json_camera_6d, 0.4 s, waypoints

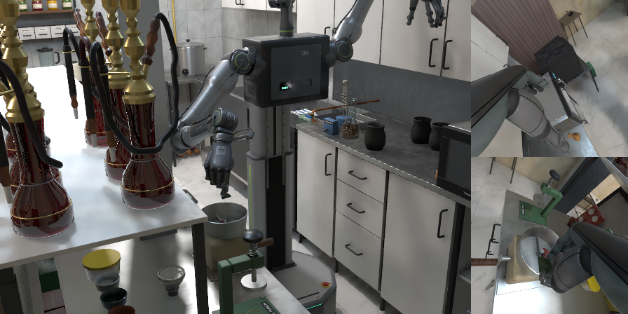R -37 117 1701, -2 94 34, -11 33 -94, 16, tips 18 33 148, 18 79 149, 8 53 76, -12 50 68, -26 49 62. L 760 -549 2058, 3 94 33, -42 -29 86, 114, tips 18 13 147, 25 -124 148, 5 -124 149, -15 -125 145, -33 -123 122. Camera 1775, -3 -94 -33
{"right": {"position": [-0.037, 0.117, 1.701], "rotation": [0.994, 0.054, -0.094, -0.107, 0.334, -0.936], "gripper": 0.016, "thumb": [0.018, 0.033, 0.148], "index": [0.018, 0.079, 0.149], "middle": [0.008, 0.053, 0.076], "ring": [-0.012, 0.050, 0.068], "little": [-0.026, 0.049, 0.062]}, "left": {"position": [0.760, -0.549, 2.058], "rotation": [-0.907, 0.169, -0.386, -0.420, -0.287, 0.861], "gripper": 0.114, "thumb": [0.018, 0.013, 0.147], "index": [0.025, -0.124, 0.148], "middle": [0.005, -0.124, 0.149], "ring": [-0.015, -0.125, 0.145], "little": [-0.033, -0.123, 0.122]}}

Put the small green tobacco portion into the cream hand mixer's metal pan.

{"right": {"position": [-0.007, 0.180, 1.653], "rotation": [0.996, -0.011, 0.084, 0.083, 0.326, -0.942], "gripper": 0.001, "thumb": [0.019, 0.045, 0.145], "index": [0.020, 0.068, 0.146], "middle": [0.008, 0.053, 0.076], "ring": [-0.012, 0.051, 0.067], "little": [-0.026, 0.050, 0.061]}, "left": {"position": [0.760, -0.549, 2.058], "rotation": [-0.907, 0.168, -0.386, -0.420, -0.288, 0.861], "gripper": 0.114, "thumb": [0.018, 0.013, 0.147], "index": [0.025, -0.124, 0.148], "middle": [0.005, -0.124, 0.149], "ring": [-0.015, -0.125, 0.145], "little": [-0.033, -0.123, 0.122]}}
